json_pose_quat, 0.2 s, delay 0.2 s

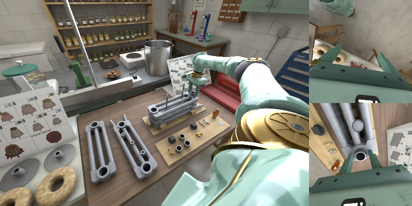R 399 -692 126, 0 0 -100, 94 -33 0, 46. L 298 399 289, -1 -1 -100, -1 100 -1, 110. Base. Head -46 40. Camera 137 -61 579, 53 -55 -65, -72 -69 0
{"right": {"position": [0.399, -0.692, 0.126], "rotation": [0.001, -0.817, -0.577, -0.001], "gripper": 0.046}, "left": {"position": [0.298, 0.399, 0.289], "rotation": [0.003, 0.004, -1.000, 0.003], "gripper": 0.110}, "base": [0.000, 0.000, 0.000], "head": [-0.804, 0.704]}

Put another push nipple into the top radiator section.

{"right": {"position": [0.396, -0.683, 0.155], "rotation": [0.002, -0.809, -0.588, -0.005]}}
